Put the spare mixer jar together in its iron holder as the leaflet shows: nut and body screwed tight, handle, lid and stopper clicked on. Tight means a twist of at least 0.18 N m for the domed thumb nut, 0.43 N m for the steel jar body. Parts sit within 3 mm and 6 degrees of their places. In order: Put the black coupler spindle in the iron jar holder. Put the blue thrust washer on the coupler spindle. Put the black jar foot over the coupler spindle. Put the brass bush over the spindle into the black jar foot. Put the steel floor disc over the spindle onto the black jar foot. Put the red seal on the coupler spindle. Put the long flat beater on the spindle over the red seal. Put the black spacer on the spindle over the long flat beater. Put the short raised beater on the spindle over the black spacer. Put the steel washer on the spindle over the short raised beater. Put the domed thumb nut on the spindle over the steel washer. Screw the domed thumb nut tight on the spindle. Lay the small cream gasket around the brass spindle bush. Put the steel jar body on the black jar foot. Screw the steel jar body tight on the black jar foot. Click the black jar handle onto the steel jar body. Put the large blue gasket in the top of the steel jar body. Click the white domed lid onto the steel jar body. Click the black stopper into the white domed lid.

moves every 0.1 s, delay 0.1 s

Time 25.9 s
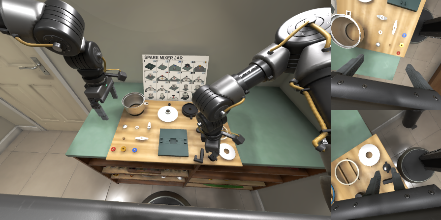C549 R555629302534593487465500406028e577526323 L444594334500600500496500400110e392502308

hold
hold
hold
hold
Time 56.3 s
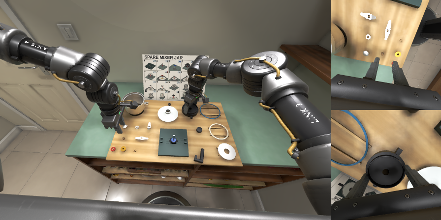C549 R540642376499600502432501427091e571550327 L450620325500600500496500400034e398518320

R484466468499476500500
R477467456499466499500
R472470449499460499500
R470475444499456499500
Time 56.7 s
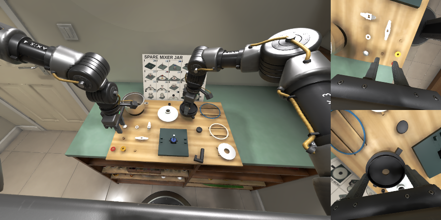C549 R532628363499600502463501407091e576536325 L450620325500600500496500400034e398518320

R470479443499455499500e494471494
R469483442499454500500e487474495
R470486443499455499500e482477495
R472493447499459499500e478485497
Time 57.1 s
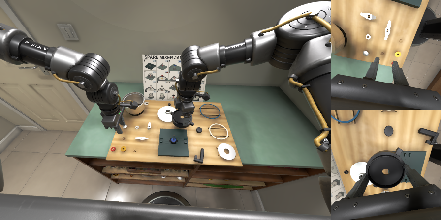C549 R520620339499600501526501404091e574525323 L450620325500600500496500400034e398519320

R476499456499465499500e478492498
R483506469499475500500e482500500
R490511481500485500500
R495508491500493500500
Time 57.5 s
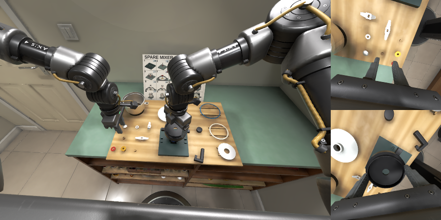C549 R512620324500600500565500424091e566520322 L450620325500600500496500400034e399518320

R499503497
hold
hold
hold
R500508500
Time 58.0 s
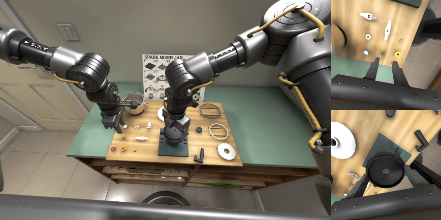C549 R511622322500600500568500426091e564522322 L450620325500600500496500400034e398518320

R500516500
R500520500
R500519500
R500519499
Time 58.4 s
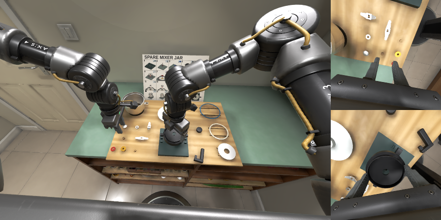C549 R511628322500600500568500426091e563526324 L450620325500600500496500400034e398518320

R500519499
R501517500
R501514500
R500509500
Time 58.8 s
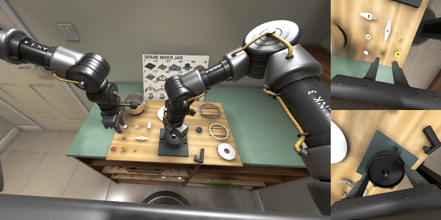C549 R511636322500600500568500426091e562533325 L450620325500600500496500400034e398518320

R500506499
R500505499
R500505500
R500504500
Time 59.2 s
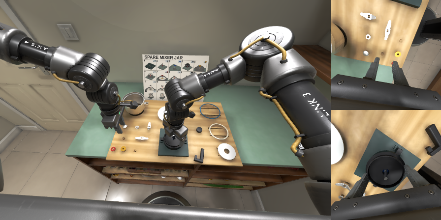C549 R511639322500600500568500426091e562535326 L450620325500600500496500400034e398518320

R500504500
hold
hold
hold
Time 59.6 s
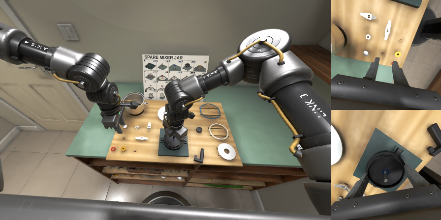C549 R511640322500600500568500426091e562537326 L450620325500600500496500400034e398518320

R500500500500500500514
R500500500500500500511
hold
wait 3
R500494499
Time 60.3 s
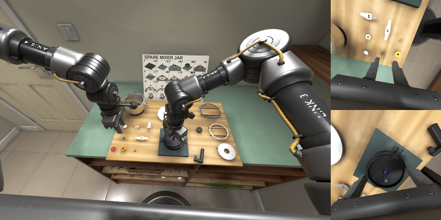C549 R511640322500600500568500426102e562537326 L450620325500600500496500400034e398518320

R500484499e503484498
R502473500e506476496
R506467500500502500500e510471494
R518467499500506500500
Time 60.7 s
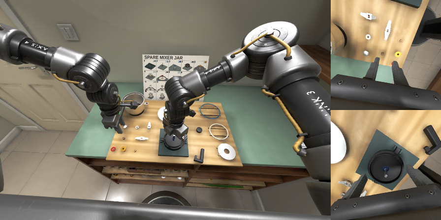C549 R511635322500600500568500426102e563532325 L450620325500600500496500400034e398518320

R535470499500512500500
R550476498499518500500
R556483497499521500500
R559488497500522500500
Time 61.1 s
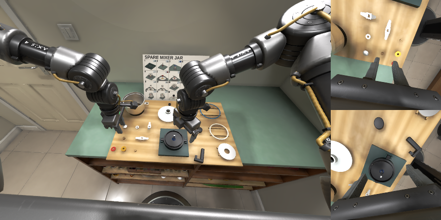C549 R524622322500600500555500416102e578522322 L450620325500600500496500400034e399518320

R560491497500522500500e560492480
R560493497499522500500e558494476 L499504495500500500508
R560496497499523500500e557498473 L498510486
R555499498500521500500 L497518477
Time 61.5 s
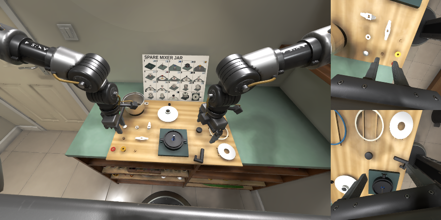C549 R552618320499600500522500402102e608519311 L450621324500600500496500400041e398520320

R548502498500518499500 L496524472
R537505498500513499500 L496525474
R524507499500509499500 L497522482
R513507500500505499500 L498515490
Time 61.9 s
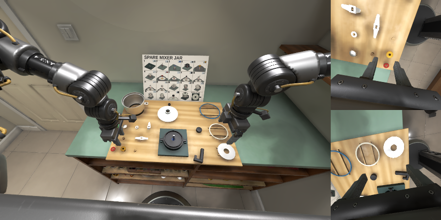C549 R568619320499600500500500400102e620521304 L448630314500600500496500400042e398526323

R505504500 L499507496
hold
R500499500500500500500
R500499500
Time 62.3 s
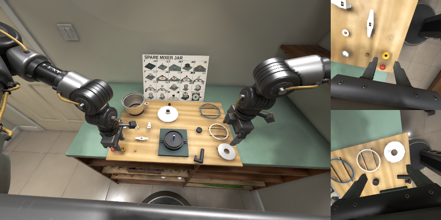C549 R572621319500600500495500400102e623523302 L448634311500600500496500400042e399530324

L500502500
L500511500
L500521500
L500526500
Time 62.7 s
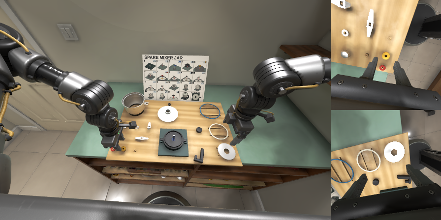C549 R572620319500600500495500400102e623523302 L448635312500600500496500400042e400532325

L500525500e498530504
L500518500e497525502
L499511499e496516500
hold
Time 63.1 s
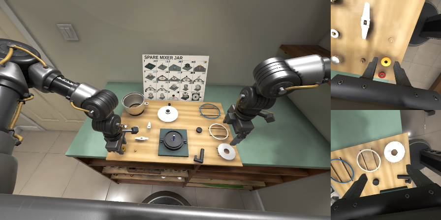C549 R572621319500600500495500400102e623523302 L448645311500600499496499400042e399543326

L500501500
hold
L500500500501500500460
L500500499500500500460
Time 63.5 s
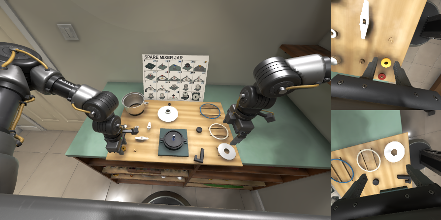C549 R572620319500600500495500400102e623523302 L448646312500600500496500400042e399544326

L500500499500500500460
L500500500500500500471
hold
hold
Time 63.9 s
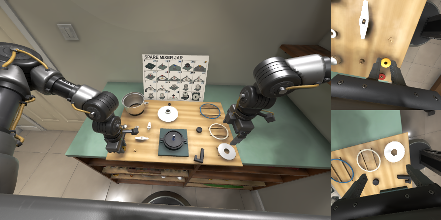C549 R572620319500600500495500400102e623523302 L448646311500600500496500400025e399544326

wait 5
L502488500
L506476501
L521469504
L537469506
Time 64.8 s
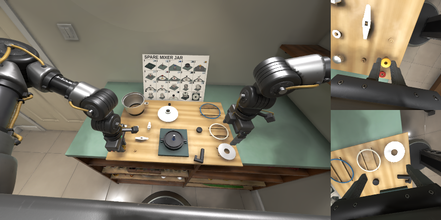C549 R572620319500600500495500400102e624523302 L449641312500600500496500400025e400540326

L551471508e552471510
L559475510e556475509
L562479511e557481506
L564482511e557486503
